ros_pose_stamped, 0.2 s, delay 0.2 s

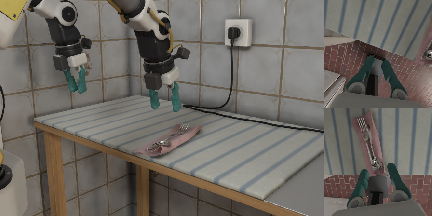R 548 -112 119, 30 7 -95, 21 -98 0, 43. L 477 140 139, 20 2 -98, 10 -99 0, 16. Camera -87 -669 320, 72 65 -24, 67 -75 -1
right_pose: {position: {x: 0.5480, y: -0.1116, z: 0.1186}, orientation: {x: -0.982, y: -0.104, z: -0.155, w: 0.018}}
right_gripper: {position: 0.0426}
left_pose: {position: {x: 0.4767, y: 0.1400, z: 0.1395}, orientation: {x: -0.994, y: -0.052, z: -0.100, w: 0.006}}
left_gripper: {position: 0.0164}

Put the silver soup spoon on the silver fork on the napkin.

right_pose: {position: {x: 0.5209, y: -0.1224, z: 0.1482}, orientation: {x: -0.983, y: -0.102, z: -0.150, w: 0.019}}
right_gripper: {position: 0.0605}
left_pose: {position: {x: 0.4766, y: 0.1398, z: 0.1397}, orientation: {x: -0.994, y: -0.052, z: -0.101, w: 0.007}}
